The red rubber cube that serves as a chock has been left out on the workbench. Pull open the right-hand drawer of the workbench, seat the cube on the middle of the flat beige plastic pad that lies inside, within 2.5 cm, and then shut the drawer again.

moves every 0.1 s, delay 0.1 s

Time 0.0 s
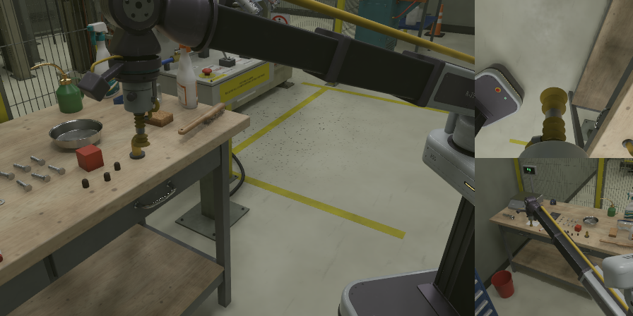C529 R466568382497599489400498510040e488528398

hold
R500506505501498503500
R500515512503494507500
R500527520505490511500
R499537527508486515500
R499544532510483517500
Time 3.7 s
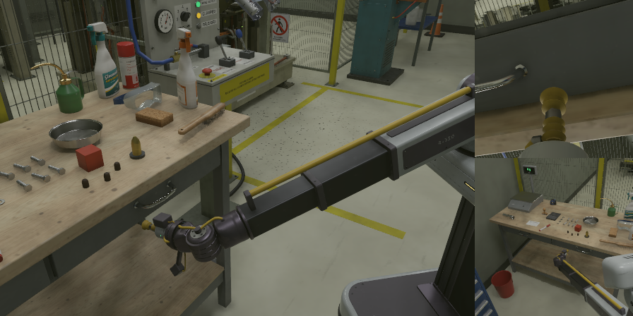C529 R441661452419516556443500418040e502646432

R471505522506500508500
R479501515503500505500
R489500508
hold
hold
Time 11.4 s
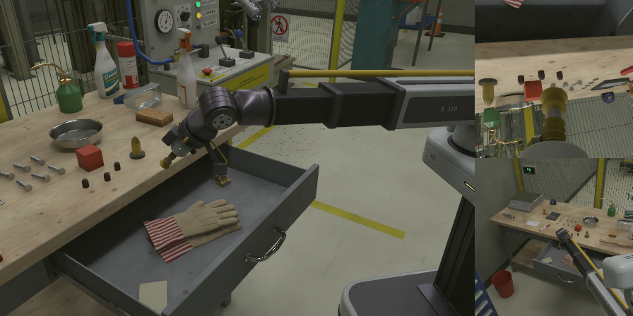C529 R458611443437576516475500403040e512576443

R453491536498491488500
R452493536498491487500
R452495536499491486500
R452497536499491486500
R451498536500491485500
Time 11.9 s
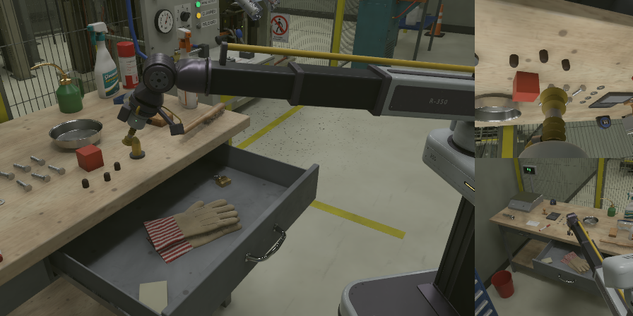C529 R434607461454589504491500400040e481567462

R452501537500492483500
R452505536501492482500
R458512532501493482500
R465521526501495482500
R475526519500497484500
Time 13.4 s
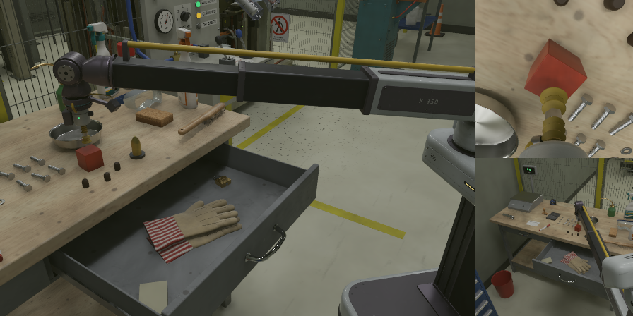C529 R402619484500600500509500400000e427573484

R500506500
R500505500
R500506500
R500506500
R500506500
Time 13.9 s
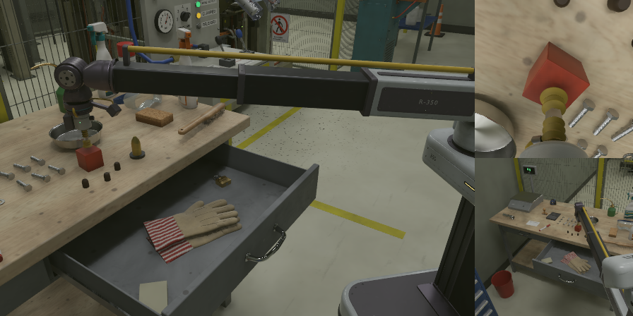C529 R402622484500600500509500400000e427575484

R500506500
R500507500
R500507500
R500506500
R500500500
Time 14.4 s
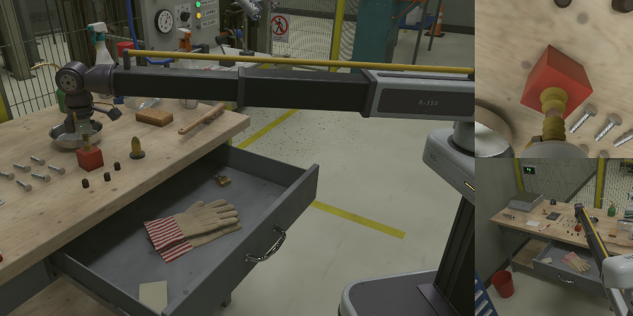C529 R402625484500600500509500400000e427578484

hold
hold
hold
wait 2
R500489500500502504500
R500478499500503508500
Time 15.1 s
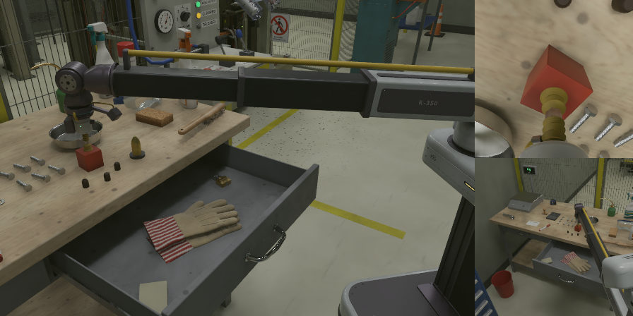C529 R402625484500600500509500400000e427578484

R504467495499505513500
R507464489498506516500
R515472477496507517500
R522483465495508517500
R527494455493508515500
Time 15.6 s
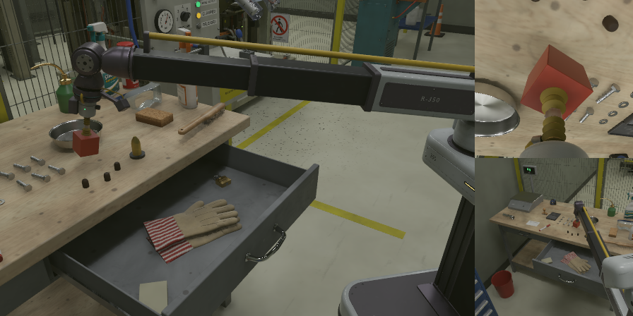C529 R406611477475597497500497400000e440567481

R530498452493508513500
R531500451493508511500
R531500450493508510500
R531501451494508507500
R531501451494508505500
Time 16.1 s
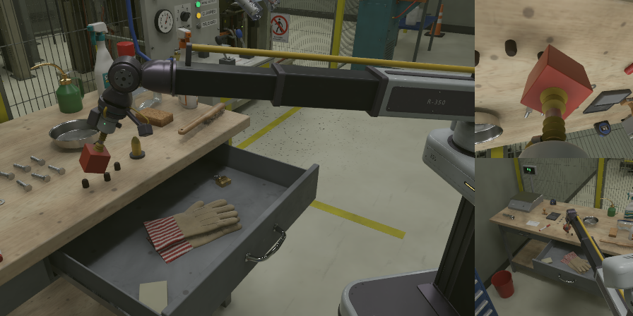C529 R420610456457590492488485402000e466569463

R531501451495508502500
R531501451495507500500
R530502451495507497500
R531502450496507495500
R531502451496507492500
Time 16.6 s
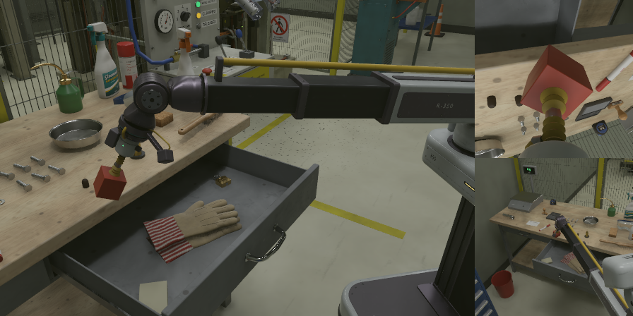C529 R436611431453588490476476406000e483571442

R531503451497507489500
R529508453497507486500
R526516456498507484500
R520530467500507483500
R514543478502507482500
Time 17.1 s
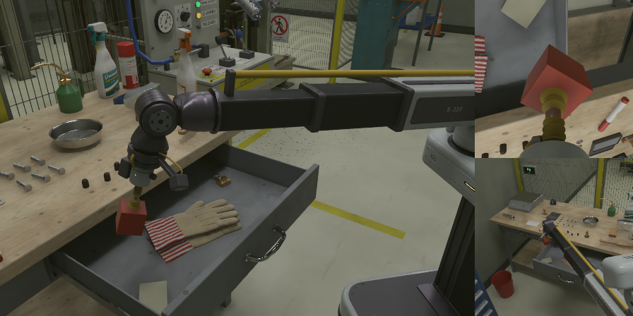C529 R452616405472596491458479412000e489571421

R508553489504507483500
R503556496505506484500
R501555499504505488500
R500551500503503491500
R500540500
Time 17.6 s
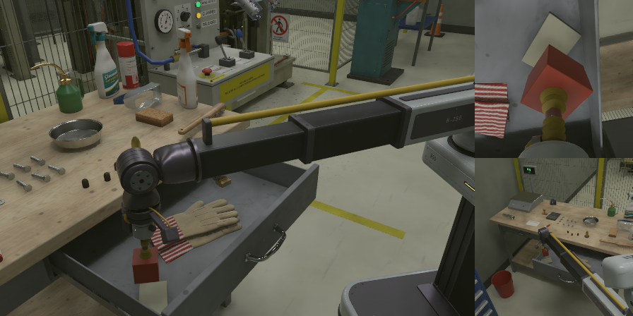C529 R455642401497600499445498416000e480592411

R500528500
R500514500
hold
hold
hold
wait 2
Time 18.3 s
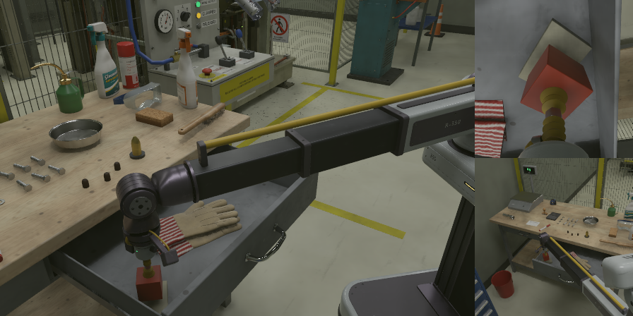C529 R455652401500600500445500416000e478603411

R500502501
R501504501
R501506501
R500506501
R500506501
R500505501
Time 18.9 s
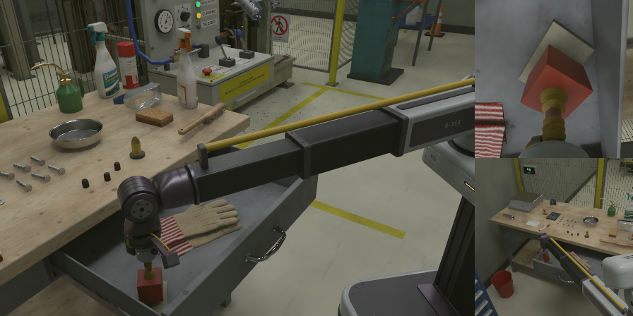C529 R455654401500600500445500416000e478605411

R501505501
R500506501
R500506500
R500505500
R500499500
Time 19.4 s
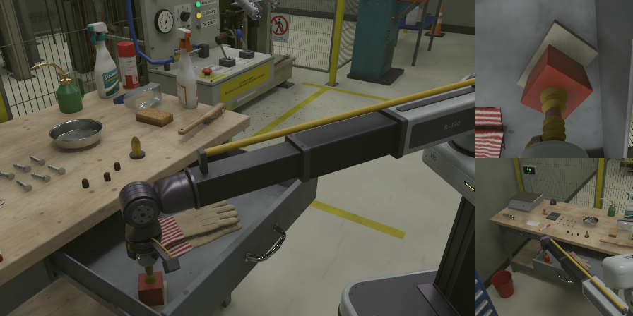C529 R455658402500600500445500416000e478608411

hold
hold
hold
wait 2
R500500500500500500530
hold
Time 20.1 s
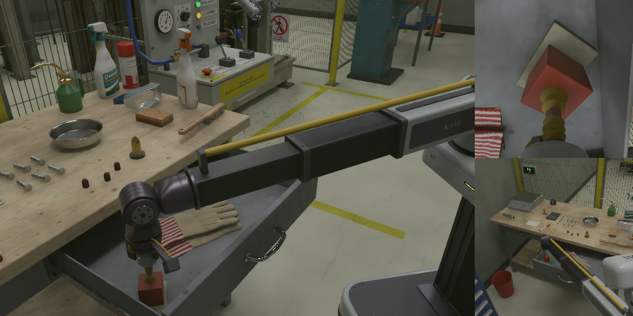C529 R455658402500600500445500416000e478608411

hold
hold
hold
hold
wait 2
R500488500500501503500
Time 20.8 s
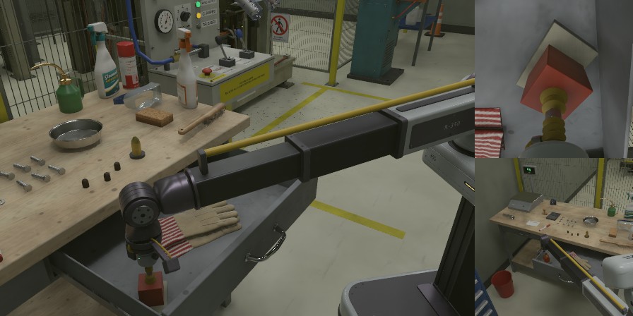C529 R455658402500600500445500416040e478608411

R500474500501501506500
R502458500502500511500
R505452499503500514500
R514452498505500516500
R525459498507501517500
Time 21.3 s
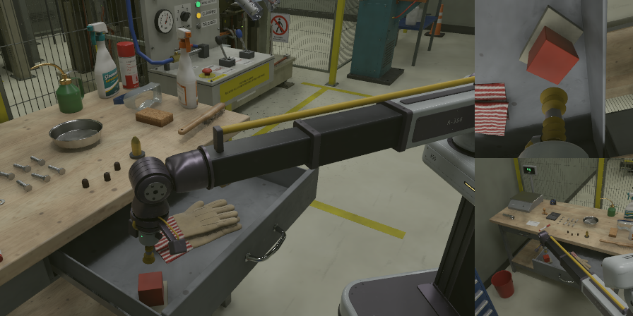C529 R457641401484599503445494417040e485595411

R537473498510501517500
R546485496512501516500
R551495496514502515500
R553498496514502515500
R552500496514502515500
